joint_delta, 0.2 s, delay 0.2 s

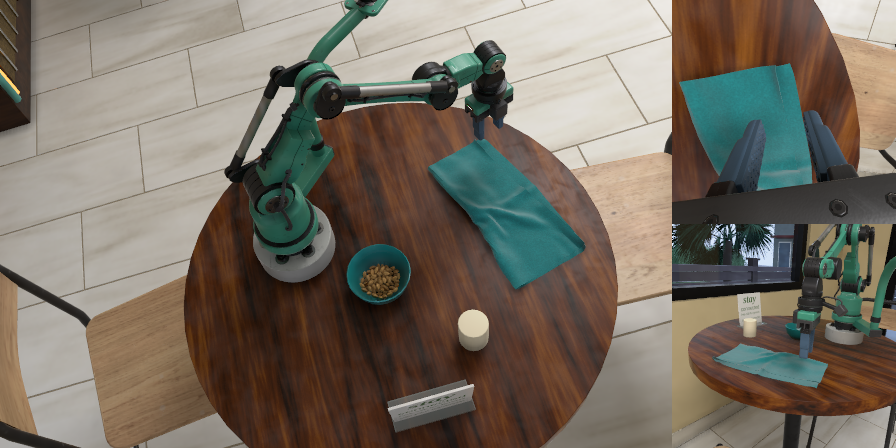R joints -56 39 119 0 90 83, 222 333 829, 0 0 -100, 45 89 0, 31. Camera 560 -387 1866, -39 35 -85, 84 52 -17

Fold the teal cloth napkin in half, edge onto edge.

R468497507501501525500
